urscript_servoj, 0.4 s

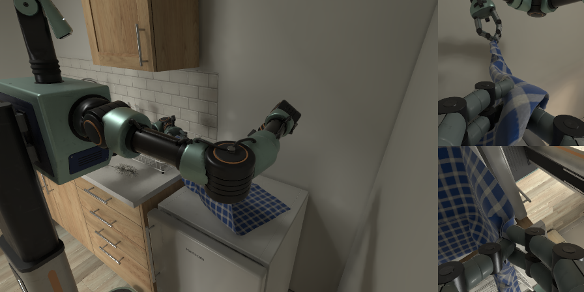R joints 7 82 96 119 -104 -143, 376 -425 300, -20 55 -81, -87 28 41, 0, tips 0 -6 146, 12 4 148, -12 3 147. L joints 36 -12 61 83 -111 9, 489 -75 268, -46 -89 -1, -89 46 2, 0, tips 0 2 145, 12 -6 148, -12 -5 147. Torso joints 792. Camera -232 -759 683, 76 50 -41, 56 -83 2
servoj([0.1222, 1.4364, 1.6770, 2.0742, -1.8220, -2.4966]) # right
rq_move(255) # right
set_thumb([0.000, -0.006, 0.146]) # right
set_index([0.012, 0.004, 0.148]) # right
set_middle([-0.012, 0.003, 0.147]) # right
servoj([0.6302, -0.2084, 1.0721, 1.4506, -1.9451, 0.1638]) # left
rq_move(255) # left
set_thumb([0.000, 0.002, 0.145]) # left
set_index([0.012, -0.006, 0.148]) # left
set_middle([-0.012, -0.005, 0.147]) # left
set_torso([0.792])

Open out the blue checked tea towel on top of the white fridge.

servoj([0.0689, 1.4338, 1.7476, 2.0489, -1.8213, -2.4182]) # right
set_thumb([0.000, 0.017, 0.132]) # right
set_index([0.012, -0.017, 0.137]) # right
set_middle([-0.012, -0.015, 0.137]) # right
servoj([0.5918, -0.1873, 1.1074, 1.4333, -1.9608, 0.1438]) # left
set_thumb([0.000, -0.021, 0.131]) # left
set_index([0.012, 0.015, 0.136]) # left
set_middle([-0.012, 0.014, 0.137]) # left
